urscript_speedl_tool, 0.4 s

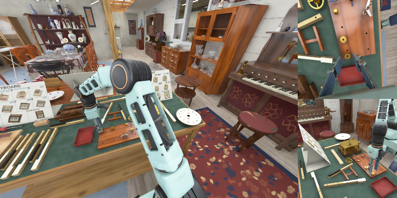R -326 535 433, 0 100 0, 37 0 -93, 42. Base. Camera 603, 0 58 81, 100 0 0

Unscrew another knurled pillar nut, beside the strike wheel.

speedl(in_tool([0.014, 0.000, -0.068, 0.00, 0.00, 0.15]), a=5)
rq_move(178)
set_base([0.000, 0.000, 0.000])
